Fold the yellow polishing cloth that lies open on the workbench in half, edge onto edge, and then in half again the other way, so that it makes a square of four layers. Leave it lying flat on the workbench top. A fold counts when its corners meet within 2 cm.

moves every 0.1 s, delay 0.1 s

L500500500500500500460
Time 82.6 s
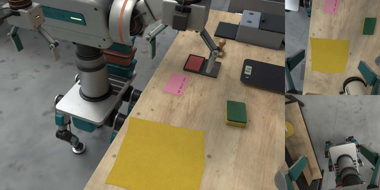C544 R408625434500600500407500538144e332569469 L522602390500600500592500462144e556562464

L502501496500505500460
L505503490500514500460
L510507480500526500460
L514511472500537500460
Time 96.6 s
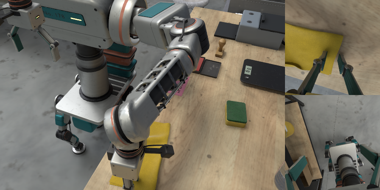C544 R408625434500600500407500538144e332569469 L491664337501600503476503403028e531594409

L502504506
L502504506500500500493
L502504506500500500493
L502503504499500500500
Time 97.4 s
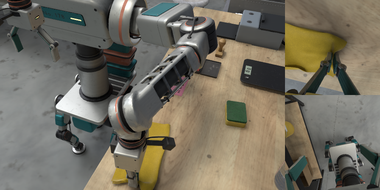C544 R408625434500600500407500538144e332569469 L492662340498599490476490404005e543596416

L503494513476500507500
L502497513477500507500
L503498514477501506500
L503498515476501506500
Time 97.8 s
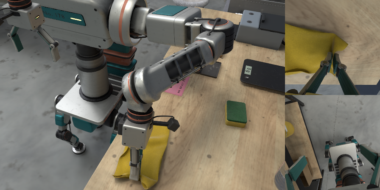C544 R408625434500600500407500538144e332569469 L493660345491592463477462410005e559605429

L504500516476501506500
L504501517478500507500
L504500519484500505500
L504498520
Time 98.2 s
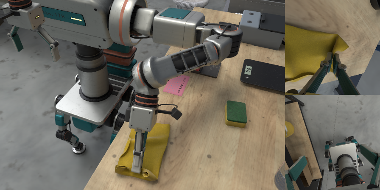C544 R408625434500600500407500538144e332569469 L495660349486580442480441422005e567614439

L505496522
L506495524
L507494526
L507493526
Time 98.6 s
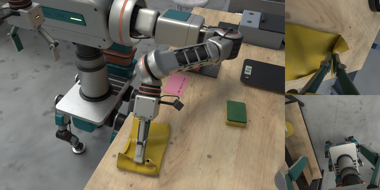C544 R408625434500600500407500538144e332569469 L497659358485577438481436425005e573623449

L505495519
hold
hold
hold
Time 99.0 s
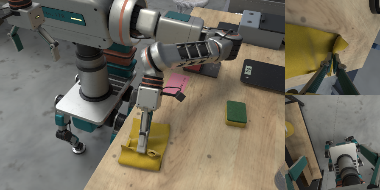C544 R408625434500600500407500538144e332569469 L498657363485577438481436425005e574626452

hold
L501494507503500499500
L503489514507500499500
L506483525511500498500
L508482533514500497500
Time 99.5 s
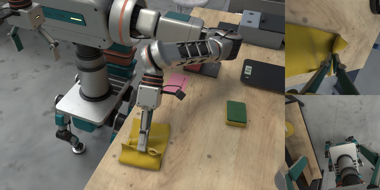C544 R408625434500600500407500538144e332569469 L498655366485580442480440423005e574626451

L510485540516500496500
L510489542517500496500
L509495540515499496500
L508499536512499497500
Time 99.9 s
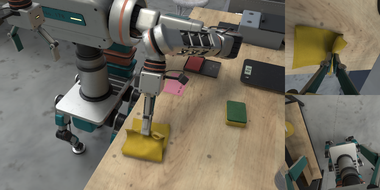C544 R408625434500600500407500538144e332569469 L502650378488589456478454414005e574624451

L506502529508500498500
L505504521
L503503512502500499500e502502505
L502502506e502499504
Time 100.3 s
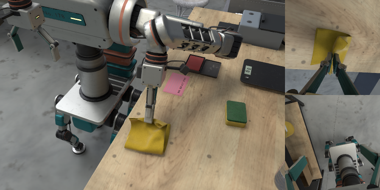C544 R408625434500600500407500538144e332569469 L504651388490593463478462410005e574626453

hold
hold
hold
hold
